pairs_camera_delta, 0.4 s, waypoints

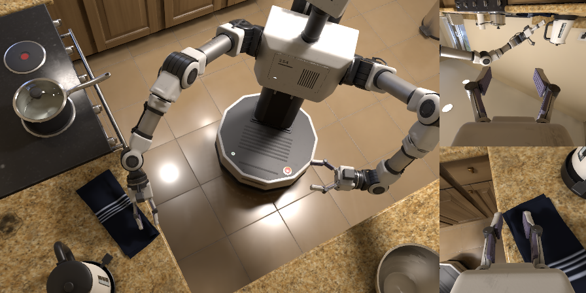R -232 244 1356, 19 95 26, -95 24 -20, 38. L 311 94 1402, -99 -12 -3, -9 90 -42, 77. Camera 2317, 8 -42 -91

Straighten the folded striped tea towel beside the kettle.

R: position x=+8 y=+28 z=+12 rotation rx=+1.9 ry=-2.1 rz=-3.1 | L: position x=+0 y=+1 z=+0 rotation rx=+0.0 ry=-0.1 rz=+0.0
